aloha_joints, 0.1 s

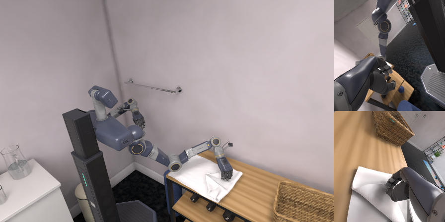R joints 34 51 7 55 -43 -96 73, 437 -622 24, -1 -2 -100, -50 -87 2, 0, tips 16 44 122, 20 59 125, 4 57 124, -13 53 122, -27 55 110. L joints 43 72 -64 96 127 -94 -61, 352 73 215, -17 -29 -94, 47 81 -34, 26, tips 15 -26 124, 21 -67 125, 4 -67 126, -13 -67 122, -28 -70 109. Torso joints 435. Camera -544 -1021 999, 68 60 -42, 63 -78 -8
[0.756, 1.250, -1.114, 1.673, 2.212, -1.638, -1.058, 0.27, 0.015, -0.026, 0.124, 0.021, -0.067, 0.125, 0.004, -0.067, 0.126, -0.013, -0.067, 0.122, -0.028, -0.070, 0.109, 0.594, 0.883, 0.115, 0.968, -0.747, -1.683, 1.272, 0.00, 0.016, 0.044, 0.122, 0.020, 0.059, 0.125, 0.004, 0.057, 0.124, -0.013, 0.053, 0.122, -0.027, 0.055, 0.110, 0.435]

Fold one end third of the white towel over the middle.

[0.756, 1.251, -1.114, 1.673, 2.212, -1.638, -1.058, 0.27, 0.015, -0.026, 0.124, 0.021, -0.067, 0.125, 0.004, -0.067, 0.126, -0.013, -0.067, 0.122, -0.028, -0.070, 0.109, 0.592, 0.894, 0.114, 0.974, -0.749, -1.697, 1.262, 0.00, 0.019, 0.066, 0.111, 0.020, 0.041, 0.118, 0.005, 0.050, 0.121, -0.013, 0.052, 0.122, -0.027, 0.055, 0.110, 0.435]
